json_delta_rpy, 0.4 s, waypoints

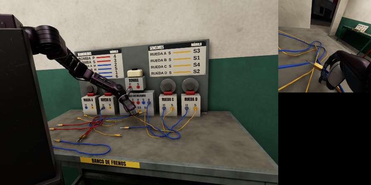R 148 -566 71, -3 -42 -91, -100 9 -1, 1, tips 14 28 91, 16 46 91, 5 38 52, -8 36 47, -18 35 43. Base. Camera -688 -199 423, 88 -41 -22, -44 -90 -7

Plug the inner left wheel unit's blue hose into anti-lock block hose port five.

{"arm": {"position": {"x": -8.7, "y": -18.5, "z": 20.4}, "rotation": {"roll": 0.6, "pitch": 0.2, "yaw": 12.6}, "grip": 0.00, "thumb": {"thumb_x": 0.7, "thumb_y": 7.0, "thumb_z": -3.1}, "index": {"index_x": 1.0, "index_y": -6.1, "index_z": -3.4}, "middle": {"middle_x": 0.0, "middle_y": 0.0, "middle_z": -0.1}, "ring": {"ring_x": -0.1, "ring_y": -0.3, "ring_z": -0.2}, "little": {"little_x": 0.3, "little_y": 0.0, "little_z": 0.0}}}
